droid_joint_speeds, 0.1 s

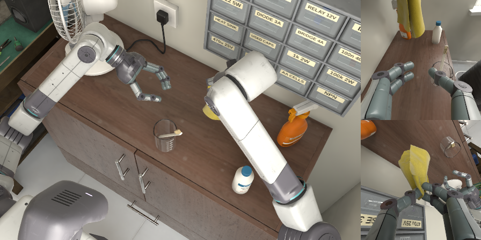R joints 92 22 -49 104 73 -101 -66, 643 -16 1121, 34 37 -86, -73 68 0, 0, tips 0 -6 143, 12 10 145, -12 7 146. L joints 50 38 -16 112 94 -87 47, 615 157 979, 11 -81 -58, -99 -6 -11, 28, tips 0 23 145, 12 -22 146, -12 -22 146. Torso joints 170. Camera 118 -215 1950, 41 25 -88, 53 -85 1

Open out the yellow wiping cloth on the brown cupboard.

[0.00, 0.00, 0.00, 0.00, 0.00, 0.00, 0.00, 1.00, 0.000, 0.000, 0.000, 0.000, 0.000, 0.000, 0.000, 0.000, 0.000, 0.04, -0.16, -0.06, 0.06, -0.18, 0.24, 0.37, 0.78, 0.000, 0.000, 0.000, 0.000, 0.000, 0.000, 0.000, 0.000, 0.000, 0.000]
